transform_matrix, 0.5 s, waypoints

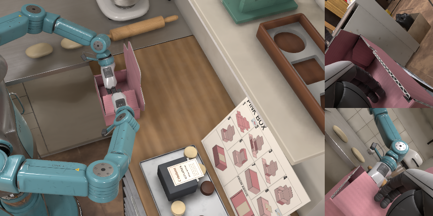R 492 9 1023, 20 35 -92, 7 93 37, 50, tips 15 15 124, 21 80 125, 4 79 125. L 502 149 929, 17 -3 -98, 11 99 -1, 36, tips 15 -21 124, 21 -72 126, 4 -73 125. Base. Camera 242 -851 2353, 25 50 -83, 93 -37 6
right matrix: -0.977 0.068 0.202 0.492 0.137 0.927 0.348 0.009 -0.164 0.368 -0.915 1.023; gripper: 0.050; thumb: 0.015 0.015 0.124; index: 0.021 0.080 0.125; middle: 0.004 0.079 0.125
left matrix: -0.979 0.109 0.173 0.502 0.105 0.994 -0.031 0.149 -0.175 -0.012 -0.985 0.929; gripper: 0.036; thumb: 0.015 -0.021 0.124; index: 0.021 -0.072 0.126; middle: 0.004 -0.073 0.125
base: 0.000 0.000 0.000

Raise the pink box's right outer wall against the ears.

right matrix: -0.982 0.077 0.175 0.494 0.122 0.956 0.265 0.022 -0.147 0.282 -0.948 1.007; gripper: 0.051; thumb: 0.015 0.014 0.124; index: 0.021 0.081 0.126
left matrix: -0.979 0.110 0.171 0.502 0.108 0.994 -0.019 0.149 -0.172 0.000 -0.985 0.922; gripper: 0.040; index: 0.022 -0.080 0.126; middle: 0.004 -0.072 0.125
